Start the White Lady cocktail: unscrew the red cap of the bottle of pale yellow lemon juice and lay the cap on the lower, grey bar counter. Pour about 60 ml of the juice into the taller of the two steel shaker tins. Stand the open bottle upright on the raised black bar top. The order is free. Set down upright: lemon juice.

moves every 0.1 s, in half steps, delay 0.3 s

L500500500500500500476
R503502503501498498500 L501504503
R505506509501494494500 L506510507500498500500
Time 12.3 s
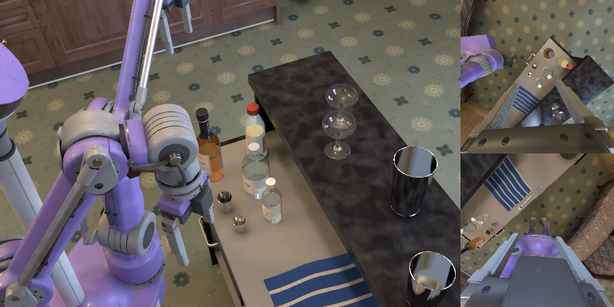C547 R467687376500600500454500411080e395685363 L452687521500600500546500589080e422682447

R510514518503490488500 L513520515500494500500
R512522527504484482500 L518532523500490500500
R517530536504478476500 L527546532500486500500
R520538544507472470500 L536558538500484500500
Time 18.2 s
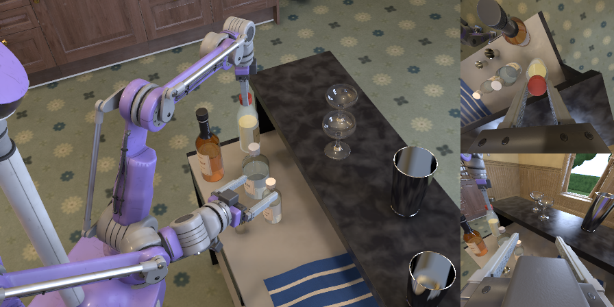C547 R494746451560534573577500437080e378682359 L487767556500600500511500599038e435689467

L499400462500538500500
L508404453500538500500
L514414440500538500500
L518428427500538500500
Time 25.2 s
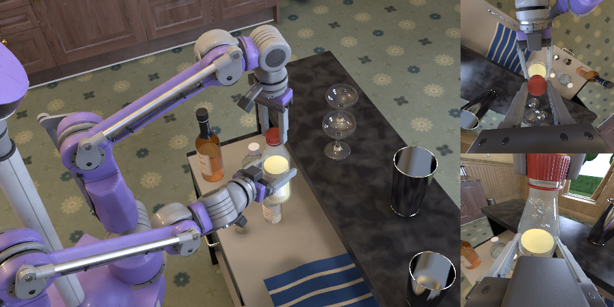C547 R508746467559533574578500437067e393685368 L505717463501600501415500553038e410682435

L499498497497394501500
L499496497497394501500
L499496497499396502500
L499496497499396502500
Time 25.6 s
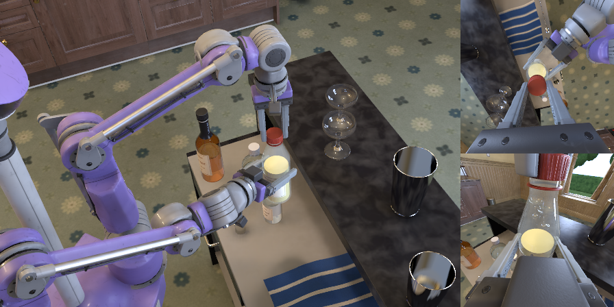C547 R508746467559534574578500437067e393685368 L505717463501600500402501479038e410682435

L500500500500406500500
L500500500500422500500
L500498500500448500500
L501494498500476500500
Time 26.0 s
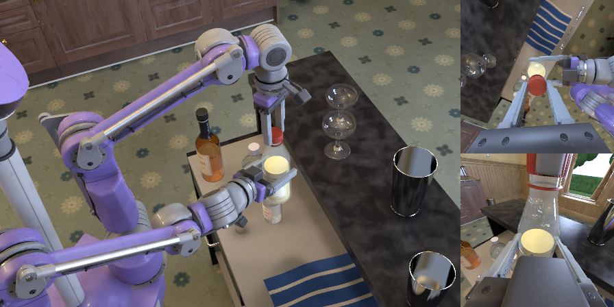C547 R508746467559533574578500437067e393685369 L505717462500600500446500416038e410682435

L500494500
L498496499
hold
hold
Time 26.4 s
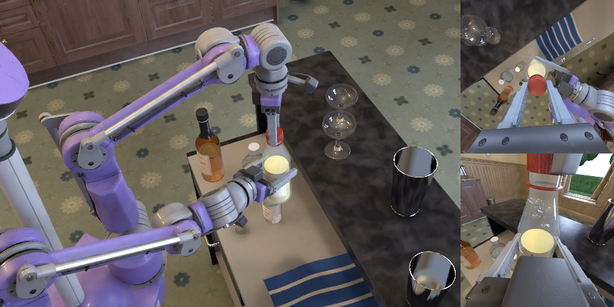C547 R508746467559534573578500437067e393685369 L505716463500600500483500401038e411682435

hold
hold
hold
R500496500
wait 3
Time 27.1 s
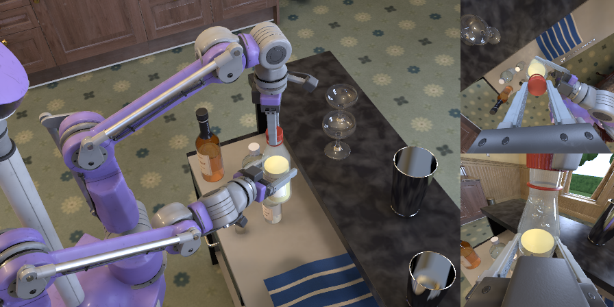C547 R508746467559534574578500437067e393685369 L505716463500600500483500401038e410682435

L500488500
L498476499
L498468499
R500498500 L499468502
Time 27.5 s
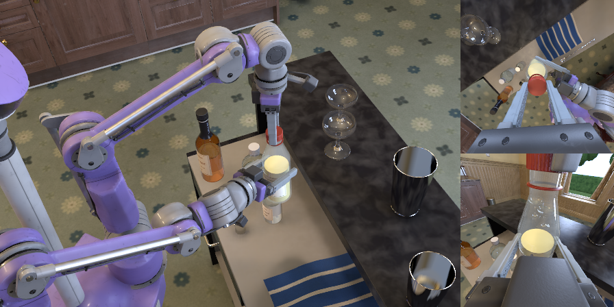C547 R508745467559534574578500437067e393685369 L505715463500600500483500401038e410682435

R510496498501500503500 L497484507500502500500
R521494496502498505500 L491504511500506500500
R542490495505496509500 L483528519500514500500
R562484495508494512500 L477546527500520500500
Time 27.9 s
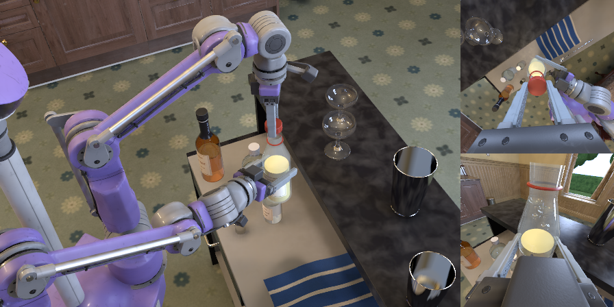C547 R508745467559534573578500437067e393685369 L504709463500600500483500401038e413682436

R575482499513492519500 L473568532500524500500
R580480503515488524500 L474584534500526500500
R571480508518486528500 L475594531500528500500
R556482512519488531500 L480600524500528500500
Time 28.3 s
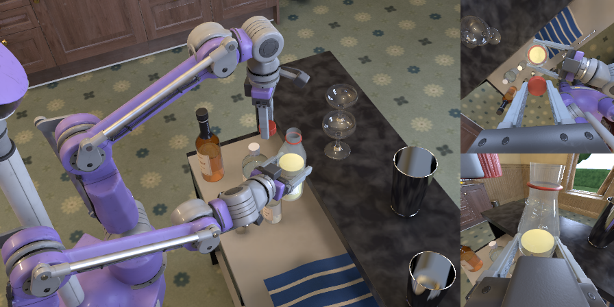C547 R519743466553535577580510441067e399687371 L500716468500600500472500404038e409682434

R544484513519488531500 L488604517500524500500
R539482515519490531500 L495606511500522500500
R537484515519492531500 L503604503500520500500
R534484513519494531500 L510602498500518500500
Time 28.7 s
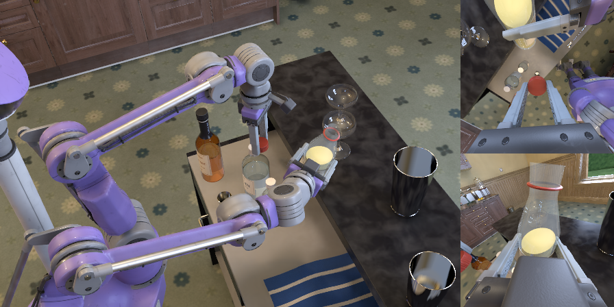C547 R533740468537534586580535451067e414695375 L496737474500600499453500412038e402682430

R533486508519498531500 L513602491500516500500
R533486508520502533500 L515602485500514500500
R530488507520504533500 L514602484500514500500
R529488504518506532500 L515604485500514500500
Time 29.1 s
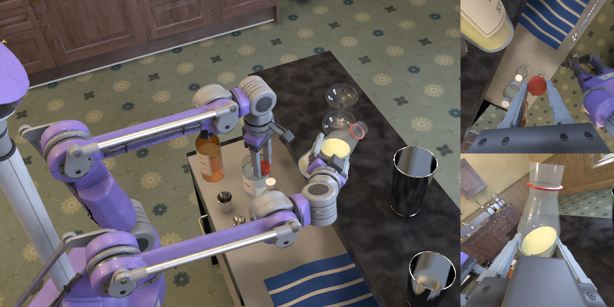C547 R541736471525529592572558462067e427705378 L497760474500600499441500419038e403682430

R527488503518510532500 L517602486500514500500
R529488504518512532500 L518600488500514500500
R527488508518512528500 L518600490501514498500
R523488508517510525500 L518602490501514498500
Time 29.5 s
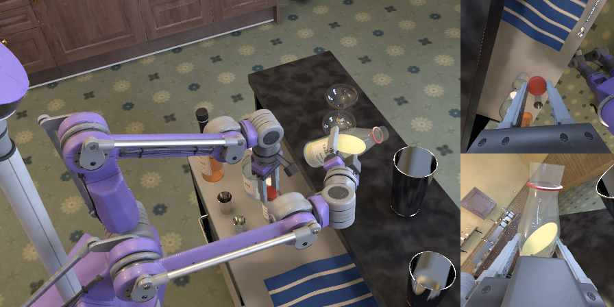C547 R547734473522521595554579470067e435714380 L500783471500600500433500426038e411682435

R516488507514510522500 L515602491498512499500
R514490504512508518500 L512604492498510499500
R509494504509506513500 L510604492500508500500
R507496503507504508500 L510600492500506500500
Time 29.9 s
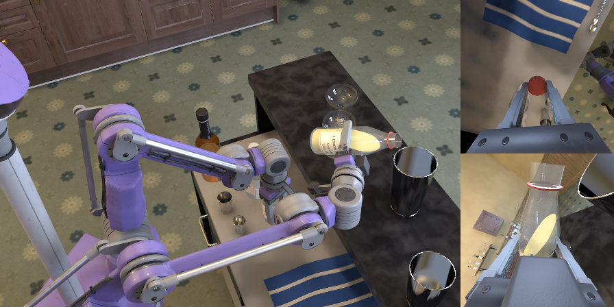C547 R553732474526514595534591477067e438719382 L504805468500600500425500434038e427683440

R504496502505502504500 L510586493499504502500
L507570494
R498498499 L504550495
L503534497
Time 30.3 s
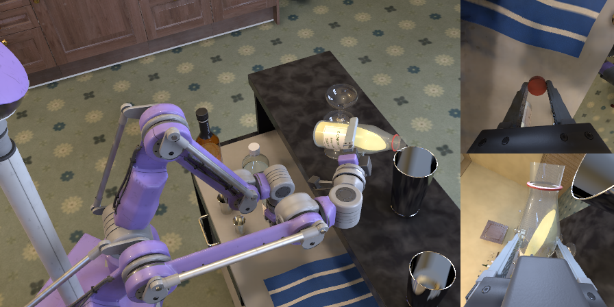C547 R555731475529511595525595481067e438720382 L506828467501600499422500438038e448690446

L503524499
L502518501
L502510501
hold
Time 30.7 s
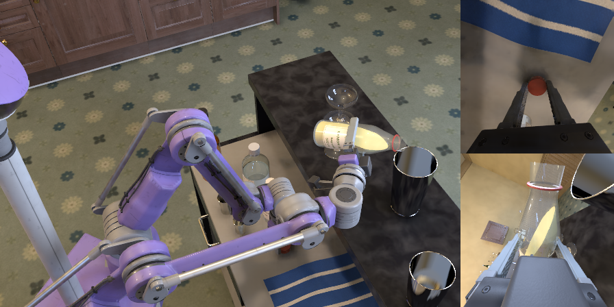C547 R555731475529511595525595482067e438720382 L508838466500600499421499438038e460698449

hold
hold
hold
hold
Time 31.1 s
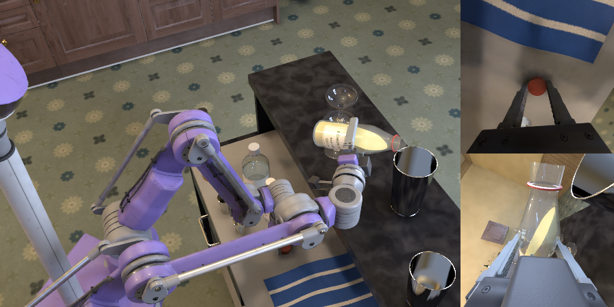C547 R555731475529511595525595482067e438720382 L508839466500600499421500438038e462699449

R502500501
hold
hold
hold
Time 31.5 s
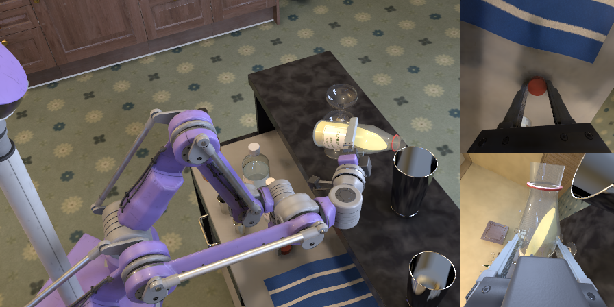C547 R555731475529511595525595482067e438720382 L508839466500600500421500438038e461699449

hold
hold
hold
hold
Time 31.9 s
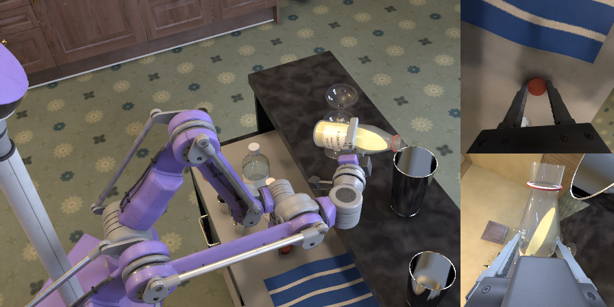C547 R555731475529511595525595482067e439720382 L508839466500600500421500438038e461699449

hold
R502498501501500503500 L500506500500500500517
R503498499503500503500 L500502500
R503496499504500506500
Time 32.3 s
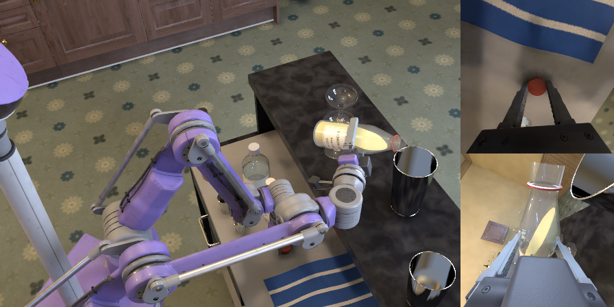C547 R555731475529511595525595482067e439720382 L508839466500600499421500438038e461699449

R503492499507500508500
R501490498508500510500
R502490496508500510500 L500498500
R501486498508500512500 L500490500
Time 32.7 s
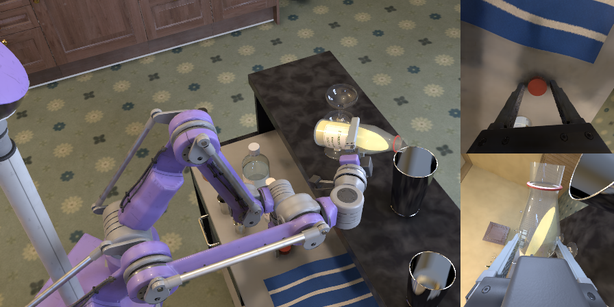C547 R555730475529510595522596484067e439721383 L508839466500600500421500438055e461699449

R498486499508500512500 L500476500
R498486499508500510500 L498454499
R498488499507500508500 L497434501
R498490499506500507500 L493422501
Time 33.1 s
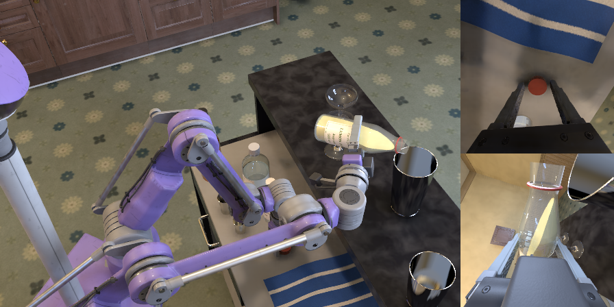C547 R556728475528507596514598489067e439721382 L508838466500600499421500438055e461699449

R497494501 L485416500
L476412496
L470412493
L465414491
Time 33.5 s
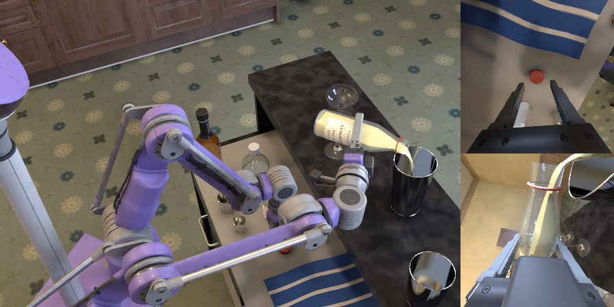C547 R556726475528504596509599494067e440721382 L507823466500600499421500438055e449691446

L463418490
L465426491
L470436493
L478454495
